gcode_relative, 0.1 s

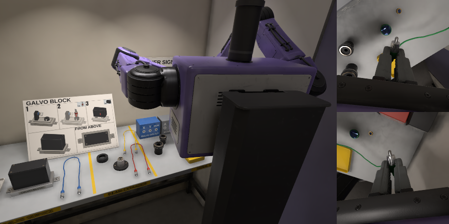R 584 -200 270, 8 9 -99, 70 -71 -1, 12. L 518 -12 187, -3 -22 -97, -45 -87 21, 12. Base. Camera -433 288 627, 89 -19 -41, -19 -98 5

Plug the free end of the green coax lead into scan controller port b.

T1 G91 G1 X4.7 Y3.3 Z-13.1 A0.6 B-0.1 C-2.8 S0.0
T2 G91 G1 X6.8 Y5.5 Z-4.8 A1.0 B0.5 C3.9 S0.0
